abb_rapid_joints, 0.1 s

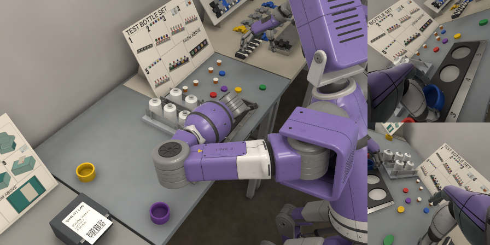R joints 89 91 -50 116 98 -63 -5, 449 -344 162, 0 0 -100, 87 50 0, 96, tips 15 -12 123, 24 105 124, 6 106 125, -10 40 66. L joints 108 38 -94 132 -139 74 -109, 415 7 32, 0 0 -100, -86 50 0, 51, tips 15 -13 124, 23 -79 125, 6 -79 125, -10 -43 56. Torso joints 398. Base. Camera -17 792 922, 42 -58 -70, -81 -58 -1
T_ROB_R: MoveAbsJ [89.3,90.8,-49.8,115.8,97.7,-62.6,-4.8], vmax, fine, tool0;
T_ROB_R: g_MoveTo 96.0;
T_ROB_R: Set_thumb [15.0,-12.3,123.0];
T_ROB_R: Set_index [23.8,105.4,124.3];
T_ROB_R: Set_middle [6.1,106.3,125.3];
T_ROB_R: Set_ring [-10.1,40.3,66.0];
T_ROB_L: MoveAbsJ [107.5,37.7,-94.5,132.4,-138.8,73.6,-109.1], vmax, fine, tool0;
T_ROB_L: g_MoveTo 50.8;
T_ROB_L: Set_thumb [15.2,-13.0,124.5];
T_ROB_L: Set_index [23.5,-78.9,125.3];
T_ROB_L: Set_middle [6.3,-78.9,125.5];
T_ROB_L: Set_ring [-9.8,-42.7,55.7];
Set_torso [397.9];
Set_base [0.0,0.0,0.0];

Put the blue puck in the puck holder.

T_ROB_R: Set_thumb [14.9,-12.0,123.1];
T_ROB_R: Set_middle [5.4,106.3,125.3];
T_ROB_R: Set_ring [-10.0,40.4,65.9];
T_ROB_L: MoveAbsJ [107.3,37.7,-94.6,132.2,-139.2,73.4,-109.0], vmax, fine, tool0;
T_ROB_L: g_MoveTo 35.8;
T_ROB_L: Set_thumb [15.7,-34.3,121.4];
T_ROB_L: Set_index [22.6,-69.9,124.2];
T_ROB_L: Set_middle [6.1,-65.6,122.5];
T_ROB_L: Set_ring [-9.8,-42.8,55.6];
Set_base [-0.2,0.2,0.0];
